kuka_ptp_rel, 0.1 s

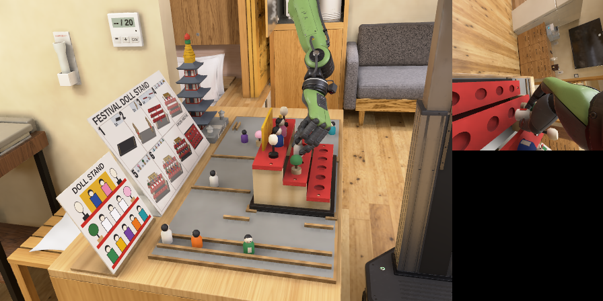R joints -44 81 107 -22 31, 391 -485 146, 26 -52 -81, 83 55 -9, 11, tips 15 28 124, 15 63 126, 6 44 69, -10 41 60. Torso joints 912. Base. Camera 1291 -405 592, -86 -26 -45, -26 96 -7

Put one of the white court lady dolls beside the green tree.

PTP_REL {A1 0.05, A2 -0.21, A3 0.05, A4 -0.08, A5 -0.17}
GRIP(0.0)
SET_torso({t1 1.1})
